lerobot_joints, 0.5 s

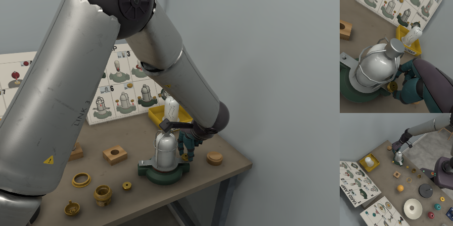R joints 17 37 -2 100 60 37 -105, 570 -56 64, 1 0 -100, 78 63 1, 4, tips 5 34 124, 26 61 126, 6 45 70, -10 42 61, -22 41 56. Torso joints 587. Camera 6 -278 558, 77 39 -50, 48 -87 6
{"j1.pos": 16.8, "j2.pos": 36.5, "j3.pos": -1.7, "j4.pos": 99.7, "j5.pos": 60.0, "j6.pos": 37.2, "j7.pos": -104.6, "grip.pos": 4, "thumb_x.pos": 4.6, "thumb_y.pos": 33.6, "thumb_z.pos": 124.4, "index_x.pos": 26.1, "index_y.pos": 60.9, "index_z.pos": 125.7, "middle_x.pos": 6.3, "middle_y.pos": 44.6, "middle_z.pos": 69.5, "ring_x.pos": -9.8, "ring_y.pos": 42.1, "ring_z.pos": 61.3, "little_x.pos": -21.9, "little_y.pos": 40.7, "little_z.pos": 55.8, "t1.pos": 587.1}

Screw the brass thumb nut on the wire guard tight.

{"j1.pos": 16.8, "j2.pos": 36.5, "j3.pos": -1.7, "j4.pos": 99.7, "j5.pos": 59.9, "j6.pos": 37.2, "j7.pos": -104.6, "grip.pos": 19, "thumb_x.pos": 13.8, "thumb_y.pos": 23.7, "thumb_z.pos": 124.5, "index_x.pos": 16.7, "index_y.pos": 69.0, "index_z.pos": 125.6, "middle_x.pos": 6.3, "middle_y.pos": 44.6, "middle_z.pos": 68.7, "ring_x.pos": -9.8, "ring_y.pos": 42.1, "ring_z.pos": 61.3, "little_x.pos": -21.7, "little_y.pos": 40.7, "little_z.pos": 55.9, "t1.pos": 587.1}
